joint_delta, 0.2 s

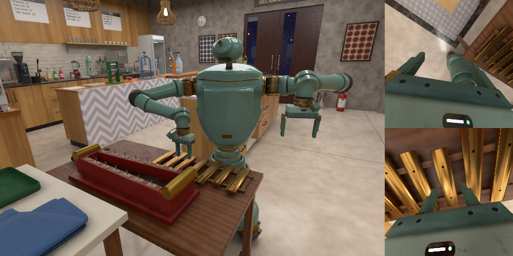R joints 95 54 -104 130 100 -93 127, 389 -210 72, 0 -1 -100, -35 -94 0, 57. L joints 116 63 -94 113 138 -116 90, 467 299 242, -1 -1 -100, 0 -100 1, 110. Torso joints 230. Base. Camera 1352 42 555, -93 -20 -32, -20 98 -3

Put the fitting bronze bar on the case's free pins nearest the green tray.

R460486494475451524485500 B500500500
